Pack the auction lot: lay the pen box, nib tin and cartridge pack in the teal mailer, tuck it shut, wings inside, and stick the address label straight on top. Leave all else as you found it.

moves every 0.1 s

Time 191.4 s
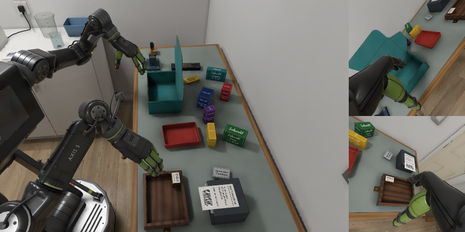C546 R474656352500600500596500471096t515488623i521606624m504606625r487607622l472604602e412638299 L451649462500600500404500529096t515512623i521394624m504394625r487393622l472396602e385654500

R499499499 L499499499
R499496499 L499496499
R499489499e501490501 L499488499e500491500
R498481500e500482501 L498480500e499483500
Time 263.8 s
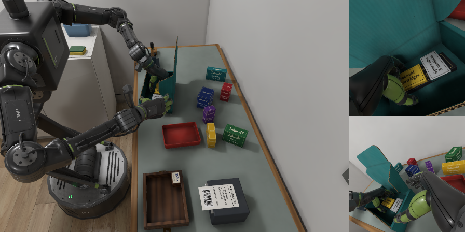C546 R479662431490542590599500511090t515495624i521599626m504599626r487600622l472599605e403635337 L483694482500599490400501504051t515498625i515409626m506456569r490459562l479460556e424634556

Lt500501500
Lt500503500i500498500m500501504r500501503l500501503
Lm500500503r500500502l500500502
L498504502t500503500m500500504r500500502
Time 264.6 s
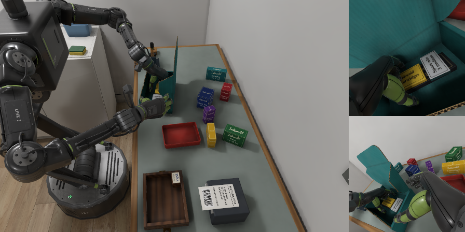C546 R479662432490542590599500510090t515495624i521599626m504599626r487600622l472599605e402635337 L483694481501599490400502504056t515502625i515406625m506457574r490459566l478461559e423634556

R494497501m500499500r501499500 L499493501500500500500t500499499
R487494501t500503500i500497500m500497500r501497500l500498501 L499485501t500496501i500506501m500499501
R476490501499500500500t500505501i500499500m500499500 L499473501t501483501i501519501m500500497r500500498l501500498
R468486501498500500500t500504500i500497500m500496500r500497500 L496464501499500499500t501476500i501525499r500500497
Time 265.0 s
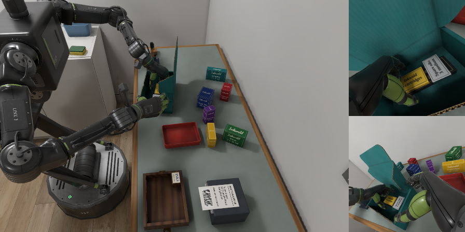C546 R474660432490542590599500510085t515497625i521597626m504597626r488597622l472598606e399630334 L483688482501599490400502504048t515497625i515413626m506456575r490459565l479461559e423632557

R469487504497501499500t500503501i499500500m500499500r500498500l500498501 L495460502499500498500t500500499i500498499m500501500r500500501l500500501
R474490507495501499500t500506501i500497501m500498500r500498500l500498501 L495462503499501497500t499504499i499494499m500500501e500481508
R481492512493501499500t500501500i500501500 L495462507498501495500i499489500
R488493517489503499500t500504500i500498500m500499500r500498500 L495459511497501493500i500501500
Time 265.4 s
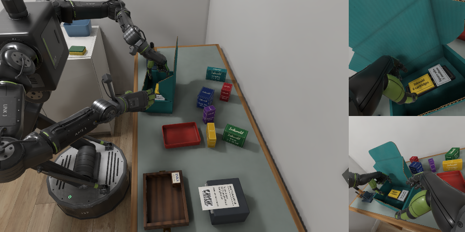C546 R463656434492549587600500509078t515502626i521595626m504595626r488595622l472596607e395624331 L481671483507599488400507505041t515492625i515416625m506457574r490459566l478461560e423624562

R495494521487504498500t500498499i500499499m500498500 L494458514497502491500t500496500i500503500
R499494522486505497500i500498499m500498500l500499500 L493458516496502488500t501490499i501511499m500500499r500500499l500500499e483485522
R500494522484505497500t500499500i500501500m500499500 L493458515496502487500t500496500i500504500m499500500r500501500l501500500
R500495522484505497500t500506501i500498501m500498500 L495459512496502488500t500496500i500504500
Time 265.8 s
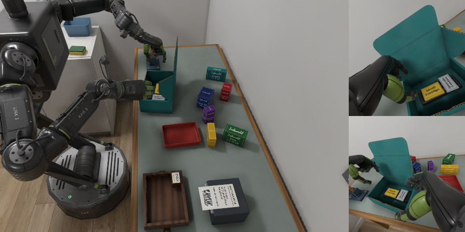C546 R462654442500567575600497502078t515501625i521594625m504594626r488594622l473594607e405633337 L479653489523596482403524507030t516485624i516424625m506456574r490460566l479461559e416618571

R500496522484505497500t500502500i500498500m500499500 L498460510496502490500t499497500i499503500m500500501
R500497521484505498500t500505500i500495500m500498500r500499500 L501459508497502492500t500495500i500505500
R501497521484504498500t500497500i500502500m500499500 L504458505498501494500i500505500
R501498522484504498500t500503500i500499500m500498500e543503544 L507458501t500496500i500505500r500499500e502480499
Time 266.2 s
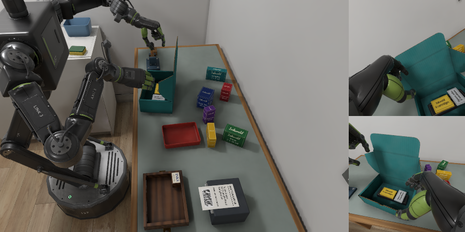C546 R463654451508582557600493496072t515505625i521591626m504592626r488593622l472594607e422640352 L481635492534591477407537507025t515482624i515427625m506457574r490460566l479461560e411613575

R505500524484504499500t500496499i500501499m500501499 L512461497499500498500t500496500i500505500
R510504526484503500500t500496499i500502499m500502500r500501500l500501500 L516466495t500496500i500505500
R515508530484502502500i500502500 L522473494t500496500
R519511532485502503500t500498500m500501500 L528479494t500496500
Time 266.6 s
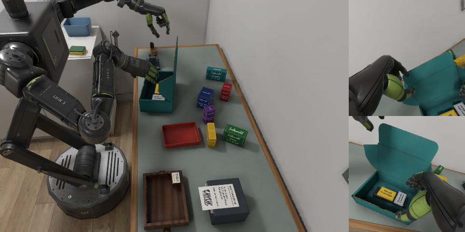C546 R468656462509593535599493493078t515501624i521594625m504593625r488594622l472596607e439639374 L488620490535590477408538507018t515477624i515432625m506457574r490460566l479461560e416606571

R521515529487501503500t500498500m500501500r500501500 L529487494t500493499i500507499m500500499r500500499l500500499
R521519523489501503500t500499500 L528493494t501485497i502515496m500500497r500500497l500500497e513495485
R519526514492501502500i500501500 L521497495t500498500i500502500m499500500r499500500l499500500
R515532506496501501500 L513498496t500503501i499494501m500500501r500500501l500500501
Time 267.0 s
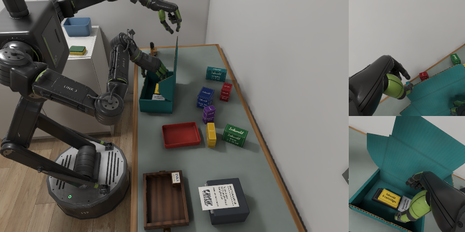C546 R477665472505598519600496493080t515500624i521594626m504594625r488594622l472595607e444638390 L500617488535591476408538507002t516466623i517443623m506457572r490460564l479461558e422603565

R510539501e495514500 L506499497
R506541498500500500500 L501499498
R503540496
R502535497
